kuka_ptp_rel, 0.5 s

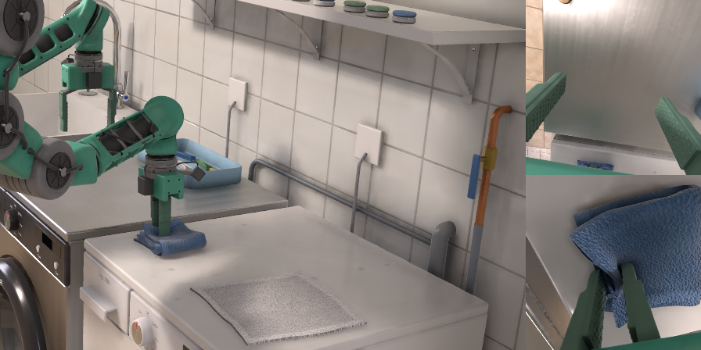R joints -30 -12 52 57 133 123 -14, 415 -20 10, 0 -8 -100, 0 -100 8, 20. L joints 14 -35 85 64 119 149 13, 404 334 164, 0 0 -100, 100 -4 0, 104. Torso joints 368. Base. Camera -405 -1518 669, 56 78 -29, 82 -56 7

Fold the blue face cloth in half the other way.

R: PTP_REL {A1 0.84, A2 -1.10, A3 2.06, A4 2.43, A5 2.61, A6 2.22, A7 -1.65}
R: GRIP(49.8)
L: PTP_REL {A1 0.02, A2 0.05, A3 -0.01, A4 -0.04, A5 0.00, A6 -0.02, A7 -0.01}
L: GRIP(104.0)
